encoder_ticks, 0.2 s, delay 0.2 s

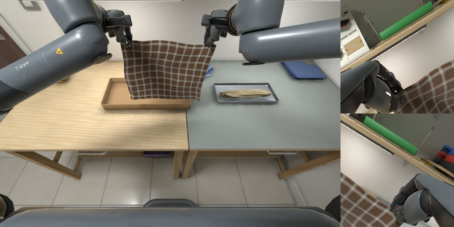R joints 125 81 -122 131 46 -47 102, 598 -129 375, 31 13 -94, 95 -4 31, 0, tips 16 49 121, 24 54 124, 6 55 125, -14 43 57. L joints 49 65 -36 129 40 -79 70, 597 143 375, 31 -13 -94, -95 -4 -31, 0, tips 17 -40 123, 24 -58 125, 6 -54 124, -14 -43 57. Torso joints 664. Base. Head 0 54. Camera 123 0 629, 58 0 -81, 0 -100 0
3471,2971,665,3535,2572,1508,3206,0,16,49,121,24,54,124,6,55,125,-14,43,57,2610,2785,1642,3515,2499,1151,2848,0,17,-40,123,24,-58,125,6,-54,124,-14,-43,57,664,0,0,2048,2048,2666

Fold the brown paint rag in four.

3501,2951,671,3540,2659,1478,3160,0,22,75,105,23,37,116,6,38,114,-13,43,56,2615,2797,1645,3518,2542,1126,2822,0,22,-73,105,22,-38,116,6,-39,115,-14,-43,57,664,0,0,2048,2048,2666
